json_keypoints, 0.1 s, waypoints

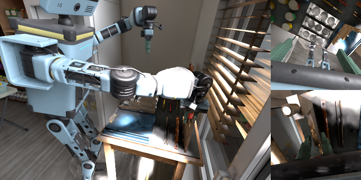R 645 -254 132, 0 0 -100, -96 27 0, 24. L 463 146 389, 0 -1 -100, 0 -100 1, 110. Base. Camera 381 -741 551, 1 89 -46, 100 0 2
{"right": {"points": [645.2, -254.3, 252.1, 666.2, -259.7, 132.0, 624.1, -247.8, 132.1]}, "left": {"points": [462.6, 146.4, 508.6, 462.7, 80.6, 389.0, 462.6, 210.6, 388.1]}, "base": [0.0, 0.0, 0.000]}

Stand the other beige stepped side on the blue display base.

{"right": {"points": [645.1, -254.0, 246.2, 666.0, -259.3, 126.2, 623.9, -247.7, 126.3]}, "left": {"points": [461.7, 145.4, 508.7, 461.7, 80.3, 388.8, 461.6, 210.3, 388.7]}, "base": [0.4, 0.3, 0.001]}
